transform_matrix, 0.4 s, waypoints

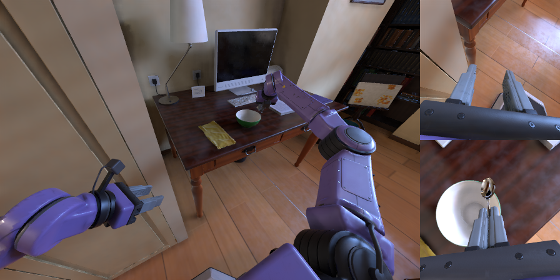R 634 -612 137, 46 -31 -83, -56 -83 0, 5. L 385 19 118, 31 -64 -71, -90 -44 0, 44. Camera 126 -38 504, 68 -34 -65, -45 -89 0
right matrix: 0.686 -0.563 0.460 0.634 -0.468 -0.827 -0.313 -0.612 0.557 -0.001 -0.831 0.137; gripper: 0.005
left matrix: 0.308 -0.898 0.313 0.385 -0.635 -0.439 -0.635 0.019 0.708 -0.004 -0.706 0.118; gripper: 0.044

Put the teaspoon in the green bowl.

right matrix: 0.769 -0.564 0.299 0.658 -0.527 -0.826 -0.203 -0.563 0.362 -0.002 -0.932 0.141; gripper: 0.000
left matrix: 0.307 -0.899 0.313 0.385 -0.635 -0.439 -0.636 0.019 0.709 -0.003 -0.705 0.118
